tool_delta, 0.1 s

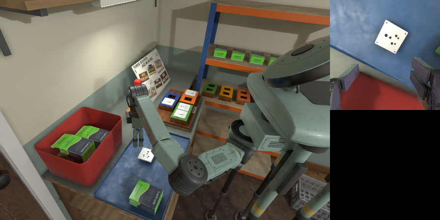R -93 641 626, -3 100 1, 16 1 -99, 94. Base. Camera 788, 4 60 80, 100 -6 0

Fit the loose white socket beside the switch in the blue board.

R530512541499503538500 B500500500
